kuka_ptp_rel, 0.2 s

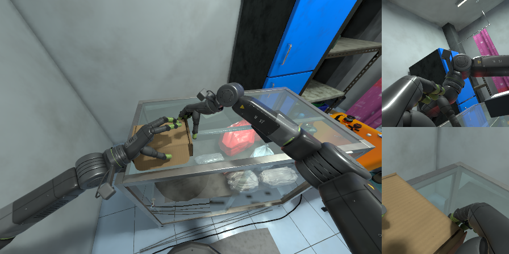R joints 86 14 -63 77 -93 65 -160, 556 96 59, -35 35 -87, 71 70 0, 96, tips 15 -13 123, 21 99 126, 4 106 126, -13 107 122, -28 104 102. L joints 19 63 -18 137 51 -7 28, 440 118 111, 45 -74 -50, -50 26 -83, 96, tips 19 9 123, 21 -106 124, 4 -106 125, -13 -107 122, -28 -103 103. Torso joints 158. Base. Head 8 32. Camera 184 14 426, 71 12 -69, 14 -99 -3

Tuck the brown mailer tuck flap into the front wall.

R: GRIP(85.7)
L: PTP_REL {A1 1.17, A2 0.30, A3 -0.30, A4 -0.19, A5 0.55, A6 -0.28, A7 0.30}
L: SET_thumb({thumb_x -1.4, thumb_y 0.8, thumb_z 0.0})
